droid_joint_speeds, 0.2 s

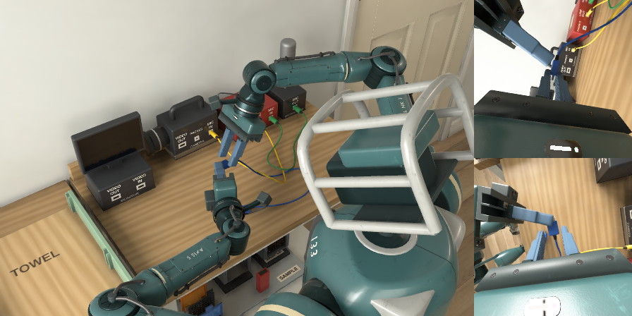R joints 117 50 -103 104 117 -70 -19, 466 -140 161, 13 40 -91, 95 -32 0, 32. L joints 83 23 -102 119 -18 -56 11, 469 -108 140, 73 -68 0, 0 0 -100, 11. Torso joints 256. Base. Camera -124 591 988, 46 -59 -66, -80 -60 -1

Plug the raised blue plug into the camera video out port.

[0.06, -0.06, -0.16, 0.00, 0.03, 0.13, -0.01, 0.72, 0.03, 0.00, 0.01, 0.01, 0.04, 0.00, -0.01, 1.00, -0.011, 0.000, 0.000, 0.00]
